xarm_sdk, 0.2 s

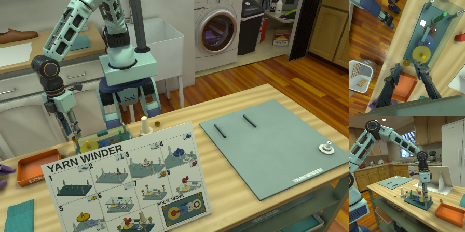R 420 -294 111, 0 0 -100, 75 66 0, 42. Base. Camera 1272 -154 740, -75 25 -61, 36 93 -6
arm.set_servo_cartesian([420.0, -293.9, 110.9, 179.9, 0.0, 131.4])
arm.set_gripper_position(259)
base.move(0.0, 0.0, 0.0)

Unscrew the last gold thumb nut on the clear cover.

arm.set_servo_cartesian([420.0, -293.9, 97.9, 179.9, -0.1, 131.4])
base.move(-0.1, -0.1, 0.0)
